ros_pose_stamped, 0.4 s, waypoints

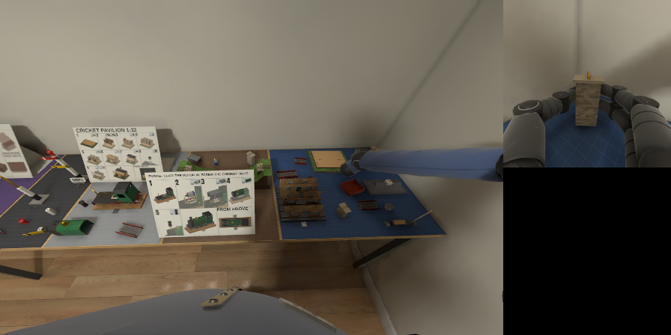R 992 -537 74, 73 -67 -13, -68 -73 0, 34, tips 0 -28 175, 15 28 177, -15 29 177. Base. Camera 136 9 750, 66 14 -74, 20 -98 -1
pose: {position: {x: 0.9919, y: -0.5366, z: 0.0737}, orientation: {x: 0.700, y: -0.275, z: 0.614, w: 0.241}}
gripper: {position: 0.0339}
thumb: {thumb_x: 0.0000, thumb_y: -0.0279, thumb_z: 0.1753}
index: {index_x: 0.0152, index_y: 0.0283, index_z: 0.1774}
middle: {middle_x: -0.0152, middle_y: 0.0286, middle_z: 0.1775}
base: {forward: 0.0000, left: 0.0000, turn_left: 0.000}

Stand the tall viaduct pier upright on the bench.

pose: {position: {x: 0.9916, y: -0.5362, z: 0.0666}, orientation: {x: 0.692, y: -0.272, z: 0.623, w: 0.244}}
gripper: {position: 0.0192}
thumb: {thumb_x: 0.0000, thumb_y: -0.0061, thumb_z: 0.1673}
index: {index_x: 0.0152, index_y: 0.0107, index_z: 0.1722}
middle: {middle_x: -0.0152, middle_y: 0.0097, middle_z: 0.1714}
